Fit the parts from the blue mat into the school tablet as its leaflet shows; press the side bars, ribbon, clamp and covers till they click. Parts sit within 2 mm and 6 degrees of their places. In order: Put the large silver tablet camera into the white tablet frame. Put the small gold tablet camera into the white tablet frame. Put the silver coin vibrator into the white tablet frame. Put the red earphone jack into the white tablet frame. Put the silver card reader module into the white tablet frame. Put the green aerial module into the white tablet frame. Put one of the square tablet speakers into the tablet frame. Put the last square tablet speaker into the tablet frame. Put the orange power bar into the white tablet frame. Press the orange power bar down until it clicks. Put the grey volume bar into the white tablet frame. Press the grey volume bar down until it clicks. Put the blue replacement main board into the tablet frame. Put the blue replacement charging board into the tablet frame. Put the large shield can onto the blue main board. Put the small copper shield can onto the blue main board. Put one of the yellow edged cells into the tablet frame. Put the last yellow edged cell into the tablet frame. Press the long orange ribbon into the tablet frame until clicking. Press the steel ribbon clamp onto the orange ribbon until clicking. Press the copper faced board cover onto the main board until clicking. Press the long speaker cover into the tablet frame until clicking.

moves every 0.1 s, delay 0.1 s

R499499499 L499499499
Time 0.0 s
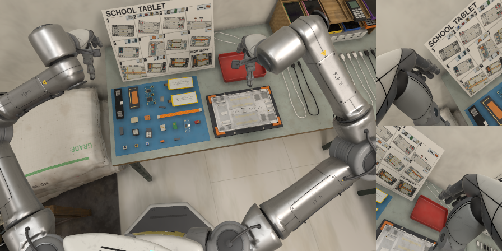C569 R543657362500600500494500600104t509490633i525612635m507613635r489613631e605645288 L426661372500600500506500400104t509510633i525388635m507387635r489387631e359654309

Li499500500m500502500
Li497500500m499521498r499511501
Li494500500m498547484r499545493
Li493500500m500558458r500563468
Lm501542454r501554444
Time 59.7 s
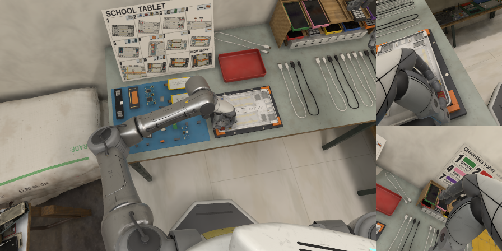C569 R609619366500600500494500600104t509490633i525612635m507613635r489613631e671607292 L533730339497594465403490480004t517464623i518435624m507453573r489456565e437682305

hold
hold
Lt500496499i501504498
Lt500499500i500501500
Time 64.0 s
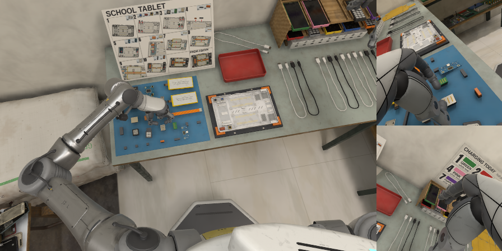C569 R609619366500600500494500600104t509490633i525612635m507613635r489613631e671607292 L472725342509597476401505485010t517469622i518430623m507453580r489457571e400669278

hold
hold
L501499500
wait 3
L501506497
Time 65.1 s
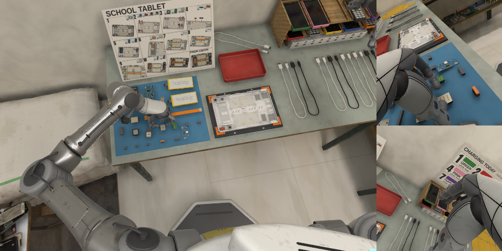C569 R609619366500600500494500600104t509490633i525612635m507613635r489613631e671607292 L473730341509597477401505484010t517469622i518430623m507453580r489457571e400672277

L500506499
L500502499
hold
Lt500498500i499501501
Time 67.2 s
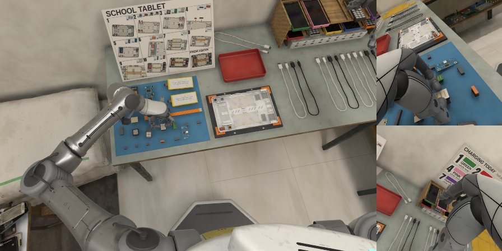C569 R609619366500600500494500600104t509490633i525612635m507613635r489613631e671607292 L473729341509597477402505483004t517464622i519434624m507453570r489455563e400672276

L500494499m500500502r500500502
hold
Lm500501502
hold
hold
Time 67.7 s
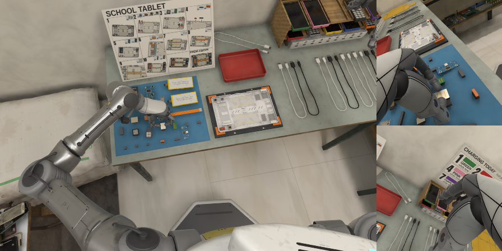C569 R609619366500600500494500600104t509490633i525612635m507613635r489613631e671607292 L473728341509597477402505483004t517464622i518434624m507453572r489455564e399671277

L508497502
L517494506500499499500
L528494510
L538495513501500499500
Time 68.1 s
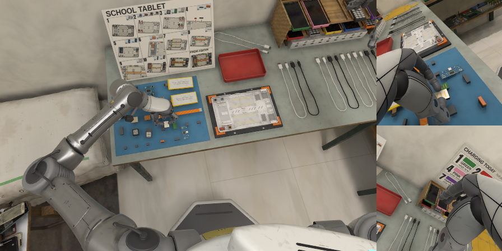C569 R609619366500600500494500600104t509490633i525612635m507613635r489613631e671607292 L478726343510597477402506482004t517464622i518434624m507453573r489455564e401671279

L545495515501500499500
L548495516500500498500
L549496517
L549496517501499498500t501496499i501504499r500500501e533506530
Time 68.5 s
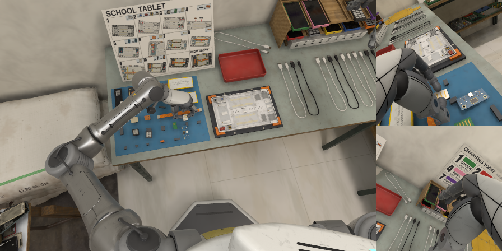C569 R609619366500600500494500600104t509490633i525612635m507613635r489613631e671607292 L498725350512596476402508483004t517464622i518434624m507453573r489455564e412676290

L549497517m500499500
L549497517t501495498i501505498m500499499r500500499
L549498516501500498500i501506497m500499498
L549498517t501494498r500499498
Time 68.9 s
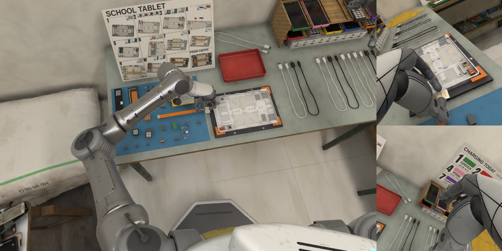C569 R609619366500600500494500600104t509490633i525612635m507613635r489613631e671607292 L521724357513596476402509482004t517464622i519434624m507452572r489455564e427678302

L548499517501499498500m500500498r500499498
L549499517
L548500517
L548501517502500498500
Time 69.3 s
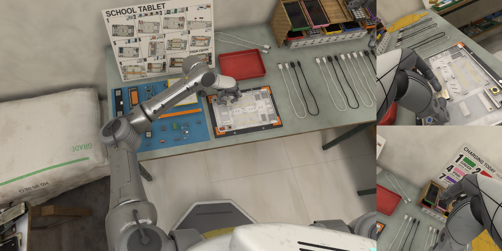C569 R609619366500600500494500600104t509490633i525612635m507613635r489613631e671607292 L543724365515596476402511482004t517464622i519434624m507452570r489454562e446679311

L547502516
L545503516501499498500
L539504514
L531505511501499498500e539492507
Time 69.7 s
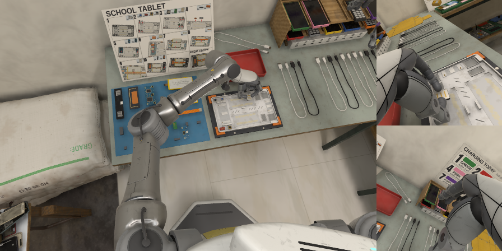C569 R609619366500600500494500600104t509490633i525612635m507613635r489613631e671607292 L564725372518595476403513482004t517464622i519434624m507452570r489454562e468677318

L521507507
L512507504
L504505502
L500503500t501495499i501505498
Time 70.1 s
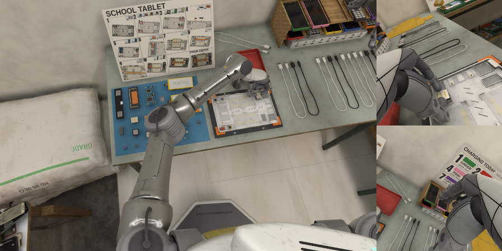C569 R609619366500600500494500600104t509490633i525612635m507613635r489613631e671607292 L573728375519595476403515482004t517464622i519434624m507452570r489454562e481675319

Lt500496499i500504499m500500501r500501501
L499499499501499500500m500500502r500501502
Lm500500503
Lr500500502
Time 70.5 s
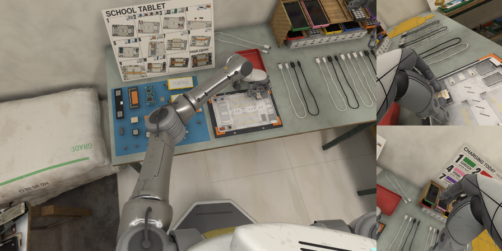C569 R609619366500600500494500600104t509490633i525612635m507613635r489613631e671607292 L573729375519595477403515481004t517464622i518434625m507452571r489455563e481675319

L498499498
hold
hold
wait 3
L498498498
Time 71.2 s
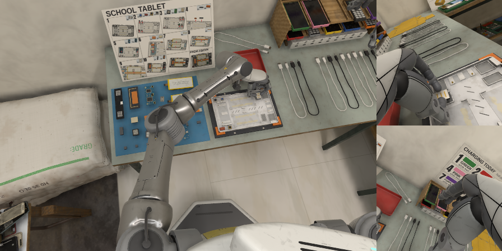C569 R609619366500600500494500600104t509490633i525612635m507613635r489613631e671607292 L573729375519595477403515481004t517464622i518434625m507452573r489455565e481676319

hold
hold
hold
L499500498499501498500
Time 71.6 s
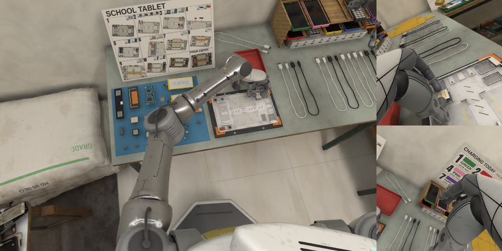C569 R609619366500600500494500600104t509490633i525612635m507613635r489613631e671607292 L572729375519595477403515481004t517464622i518434625m507452573r489455565e480676319

L499502498497501497500
L499503499
L499502499
L499501498
